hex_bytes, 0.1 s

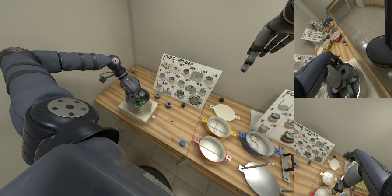R 319 194 308, 0 100 0, 64 0 77, 96, tips 15 -12 123, 21 106 124, 4 106 125, -13 107 122, -28 104 102. L -88 514 411, 0 100 0, -85 0 53, 25, tips 15 -19 124, 15 -73 125, 6 -45 63, -10 -43 56, -22 -42 51. Base. Head 40 52. Camera 711, 0 78 62, 100 0 0

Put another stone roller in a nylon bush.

80080080080080080000080080080080080080080080080080080080080080080080780C813800800800E74800800800800800800800800800800800800800800800800800800800800
